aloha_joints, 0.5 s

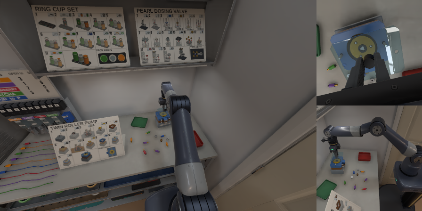R joints 6 65 32 0 83 -12, 704 -69 172, -1 -1 -100, 10 -100 1, 21. Torso joints 586. Base. Camera 27 136 774, 77 -16 -62, -20 -98 0
[0.106, 1.141, 0.561, -0.007, 1.447, -0.203, 0.19, 0.586, 0.000, 0.000, 0.000]

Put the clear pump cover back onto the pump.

[0.081, 1.174, 0.531, -0.003, 1.442, -0.179, 0.10, 0.586, 0.000, 0.000, 0.000]
